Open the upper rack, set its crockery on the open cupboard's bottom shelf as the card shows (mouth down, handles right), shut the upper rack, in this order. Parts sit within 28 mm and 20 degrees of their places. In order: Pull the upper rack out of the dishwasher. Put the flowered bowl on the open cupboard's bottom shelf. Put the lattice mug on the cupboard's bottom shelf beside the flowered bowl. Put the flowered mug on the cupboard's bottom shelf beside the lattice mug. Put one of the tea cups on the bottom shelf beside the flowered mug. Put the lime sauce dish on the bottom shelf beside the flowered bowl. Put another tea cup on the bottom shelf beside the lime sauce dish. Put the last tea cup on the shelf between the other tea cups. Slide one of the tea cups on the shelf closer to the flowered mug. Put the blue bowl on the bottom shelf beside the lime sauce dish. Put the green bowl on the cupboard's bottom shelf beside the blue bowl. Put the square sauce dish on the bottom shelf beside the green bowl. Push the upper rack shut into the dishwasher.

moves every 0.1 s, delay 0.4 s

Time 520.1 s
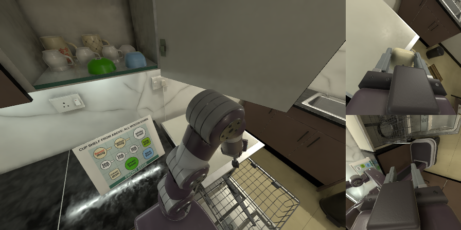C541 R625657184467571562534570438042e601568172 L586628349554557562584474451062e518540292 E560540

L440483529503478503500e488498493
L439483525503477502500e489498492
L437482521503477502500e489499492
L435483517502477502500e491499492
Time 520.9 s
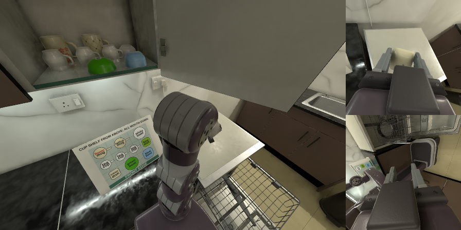C541 R625657184467571562534570438042e601568172 L537613377503552585598483507062e504537286 E560540

L434484493499475500500
L435484489498475500500
L437486483497475500500
L438487478497474499500
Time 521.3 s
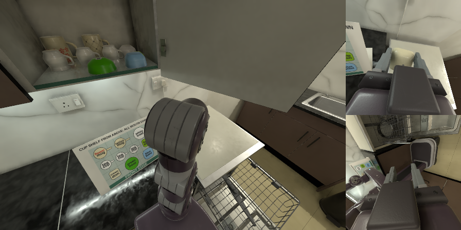C541 R625657184467571562534570438042e601568172 L509606380473551582591485539062e501537281 E560540

L440487474497474497500
L443487470496474496500
L445488464496473495500
L449489460495473494500
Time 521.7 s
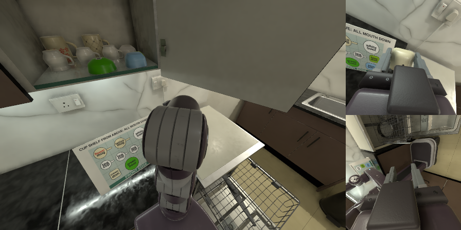C541 R625657184467571562534570438042e601568172 L481600375447554565571486569062e501537277 E560540

L452489457495472492500
L455490455495472490500
L459491453496473488500
L461492451497472486500
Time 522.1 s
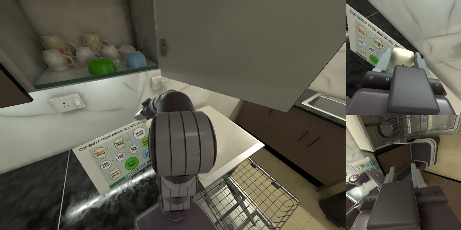C541 R625657184467571562534570438042e601568172 L455595362431561538538486591062e503538275 E560540

L463493451498473485500
L465494453499475483500
L468496459500478484500
L473498467500483487500
